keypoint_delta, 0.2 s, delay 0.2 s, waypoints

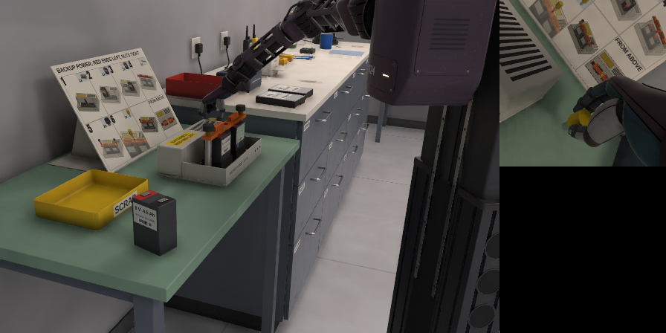R -102 423 1506, 0 100 0, -100 0 4, 16, tips 13 25 104, 20 52 105, 4 54 105, -9 36 47, -18 35 43. Base. Camera 484, 1 35 94, 100 -4 0

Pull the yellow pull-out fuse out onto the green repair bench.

R501510500484500500514500499t503526489i498487495m500487494r500500500l501499501 B500500500
